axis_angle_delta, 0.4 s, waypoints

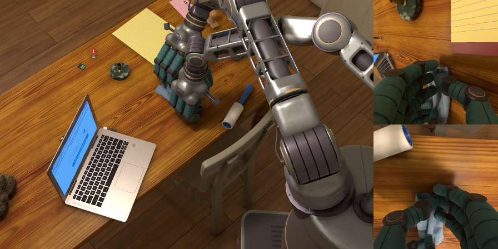R 495 516 32, 3 4 -100, -75 67 0, 0, tips 0 -11 230, 37 6 232, 0 15 235, -37 7 232. L 627 611 38, -48 37 -80, 57 -56 -60, 0, tips 0 11 230, 37 -7 232, 0 -16 235, -37 -8 233. Camera -635 497 1679, 54 2 -84, 6 -100 2

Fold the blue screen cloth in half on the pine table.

right position: -0.4 0.3 -0.2; rotation: -0.92 0.40 0.00 0.4; gripper: 0.0; thumb: 0.0 0.7 -0.3; index: 0.0 0.1 0.0; middle: 0.0 -0.9 -0.3; ring: 0.0 0.1 0.0
left position: -0.2 0.2 -0.1; rotation: 0.54 0.84 0.03 1.1; thumb: 0.0 -0.7 -0.3; index: 0.0 0.0 0.0; middle: 0.0 0.9 -0.3; ring: 0.0 0.1 0.0
